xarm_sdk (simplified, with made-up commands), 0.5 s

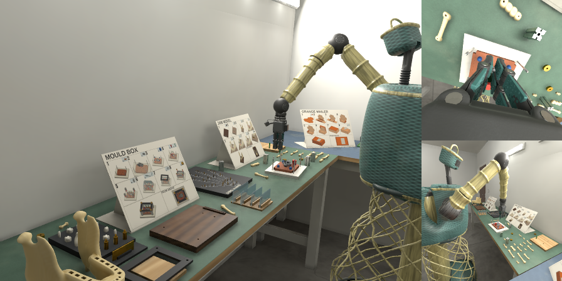R 633 62 1005, 0 0 -100, 20 -98 0, 8. Base. Camera -273 1917 1487, 58 -78 -22, -79 -61 4
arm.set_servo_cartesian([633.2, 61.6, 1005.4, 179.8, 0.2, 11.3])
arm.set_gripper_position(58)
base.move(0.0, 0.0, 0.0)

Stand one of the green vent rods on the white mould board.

arm.set_servo_cartesian([631.7, 62.3, 953.0, 180.1, 0.2, 11.3])
arm.set_gripper_position(1)
